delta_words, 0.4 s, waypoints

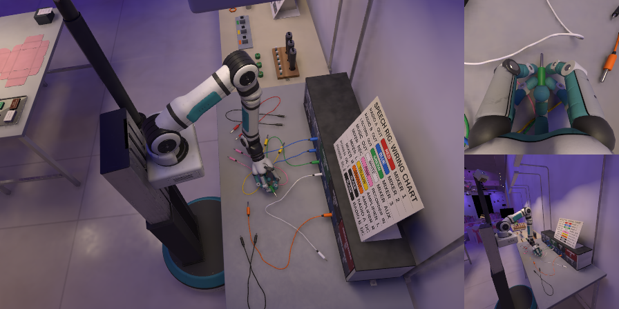R 8 1345 660, 31 74 -60, -80 54 26, 24, tips 0 -25 147, 23 -8 147, 8 11 145, 12 -17 93, -13 -5 145. Base. Camera 2225, -11 84 53, 99 13 0

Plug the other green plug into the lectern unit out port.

R right 15 up 54 away 9 ccw 13 close 15t500500500i500500500m494495496r500500500l506505496 B500500500
